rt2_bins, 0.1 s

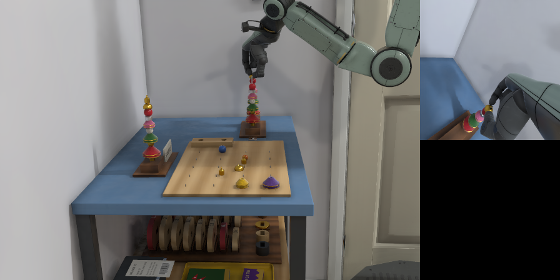R 551 -129 918, 4 -6 -100, 57 -82 7, 9, tips 22 36 129, 24 73 131, 8 54 77, -13 52 68. Base. Camera 276 1308 1155, 27 -92 -29, -96 -27 -4

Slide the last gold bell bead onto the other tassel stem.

0 128 128 128 128 128 128 215 128 127 128 128 129 128 128 127 130 128 127 130 128 128 128
